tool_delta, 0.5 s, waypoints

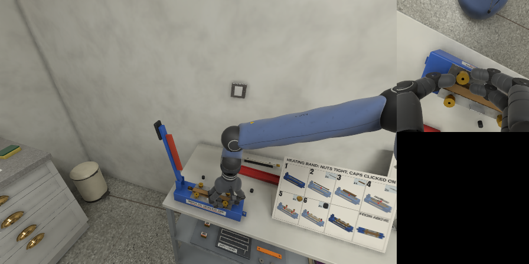R 121 685 466, 0 100 0, -100 0 -6, 25, tips 0 -25 158, 15 23 160, -15 23 160. Camera 767, 0 54 84, 100 0 0

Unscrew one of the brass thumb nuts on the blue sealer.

R500500500501499609501t500499500i500500500m500500500
